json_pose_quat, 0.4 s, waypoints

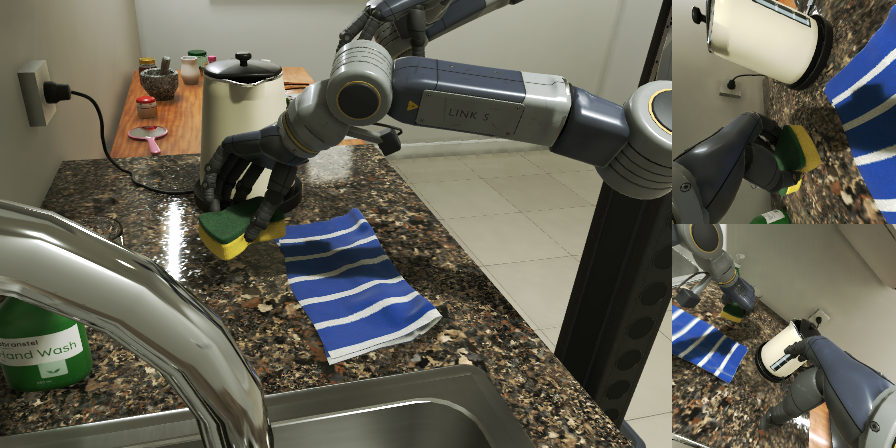R 468 12 223, 14 0 -99, 99 0 14, 96, tips 15 -12 123, 21 105 125, 4 106 125, -13 107 122, -28 104 102. L 703 188 86, 47 17 -86, -34 94 0, 39, tips 16 -16 125, 21 -71 126, 4 -68 126, -13 -64 122, -28 -64 109. Camera 745 805 413, -23 -85 -48, -97 24 3
{"right": {"position": [0.468, 0.012, 0.223], "rotation": [0.049, 0.706, 0.705, 0.049], "gripper": 0.096, "thumb": [0.015, -0.012, 0.123], "index": [0.021, 0.105, 0.125], "middle": [0.004, 0.106, 0.125], "ring": [-0.013, 0.107, 0.122], "little": [-0.028, 0.104, 0.102]}, "left": {"position": [0.703, 0.188, 0.086], "rotation": [0.257, -0.166, 0.951, 0.044], "gripper": 0.039, "thumb": [0.016, -0.016, 0.125], "index": [0.021, -0.071, 0.126], "middle": [0.004, -0.068, 0.126], "ring": [-0.013, -0.064, 0.122], "little": [-0.028, -0.064, 0.109]}}

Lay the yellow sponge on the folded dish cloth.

{"right": {"position": [0.467, 0.012, 0.224], "rotation": [0.050, 0.706, 0.705, 0.049], "index": [0.021, 0.106, 0.125], "little": [-0.028, 0.105, 0.103]}, "left": {"position": [0.612, 0.205, 0.082], "rotation": [0.251, -0.197, 0.946, 0.052], "gripper": 0.024, "thumb": [0.015, -0.025, 0.124], "index": [0.021, -0.067, 0.125], "middle": [0.004, -0.066, 0.125], "ring": [-0.013, -0.062, 0.121]}}
